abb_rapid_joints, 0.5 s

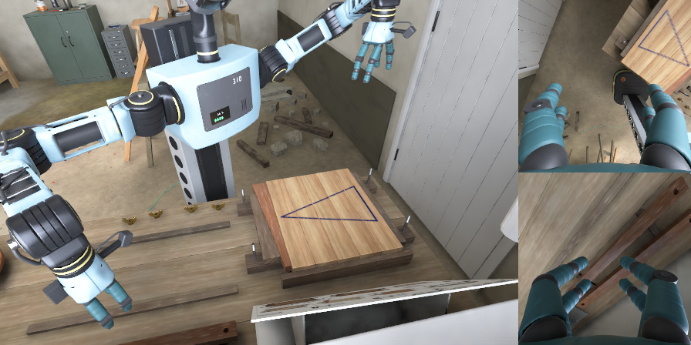R joints 78 99 -73 102 93 -94 -5, 363 -520 171, 0 0 -100, 99 15 0, 43, tips 18 -30 130, 19 29 131, -19 29 131, -19 -28 130. L joints 142 68 -109 102 -64 115 -53, 389 336 372, 0 0 -100, 0 -100 0, 112, tips 19 66 131, 19 -66 131, -19 -66 131, -19 66 131. Torso joints 579. Base. Camera 767 -482 676, -58 52 -62, 70 71 -6
T_ROB_R: MoveAbsJ [77.7,98.8,-73.1,102.4,92.6,-94.2,-4.5], vmax, fine, tool0;
T_ROB_R: g_MoveTo 42.5;
T_ROB_R: Set_thumb [18.2,-30.0,130.4];
T_ROB_R: Set_index [18.6,28.7,130.6];
T_ROB_R: Set_middle [-18.6,29.5,130.6];
T_ROB_R: Set_ring [-18.6,-28.4,130.1];
T_ROB_L: MoveAbsJ [142.2,67.7,-108.7,102.1,-63.9,114.9,-52.9], vmax, fine, tool0;
T_ROB_L: g_MoveTo 111.7;
T_ROB_L: Set_thumb [18.6,66.1,131.0];
T_ROB_L: Set_index [18.6,-66.1,131.0];
T_ROB_L: Set_middle [-18.6,-66.1,131.0];
T_ROB_L: Set_ring [-18.6,66.1,131.0];
Set_torso [578.6];
Set_base [0.0,0.0,0.0];

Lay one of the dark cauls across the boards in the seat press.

T_ROB_R: MoveAbsJ [73.9,93.7,-73.4,94.2,90.9,-90.6,33.9], vmax, fine, tool0;
T_ROB_R: g_MoveTo 49.7;
T_ROB_R: Set_thumb [18.2,-33.1,131.1];
T_ROB_R: Set_index [18.6,33.0,131.4];
T_ROB_R: Set_middle [-18.6,32.6,131.0];
T_ROB_R: Set_ring [-18.6,-33.5,130.9];
T_ROB_L: MoveAbsJ [142.3,67.7,-108.7,102.2,-63.9,115.0,-52.9], vmax, fine, tool0;
Set_base [0.2,0.0,0.0];
